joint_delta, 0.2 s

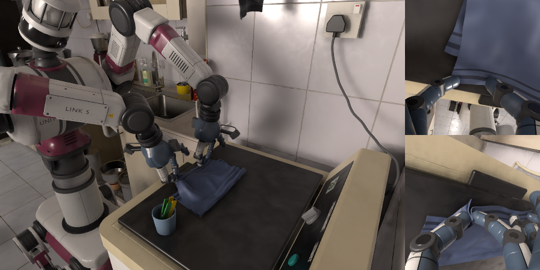R joints 132 13 58 93 -48 -46 -58, 560 60 37, 3 39 -92, -46 82 33, 0, tips 0 -11 146, 23 77 145, 0 6 147, -23 78 145. L joints 152 -13 -7 94 19 -56 90, 563 198 18, -13 -2 -99, 17 -98 0, 33, tips 0 26 145, 23 -100 132, 0 -24 146, -23 -102 129. Torso joints 156. Camera 988 -352 459, -55 70 -46, 80 60 -3

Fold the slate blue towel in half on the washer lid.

R501500501499500499500501t500517492i500500500m500474486r500500500 L499500501501500502500492t500496500i500496496m500505500r500500501
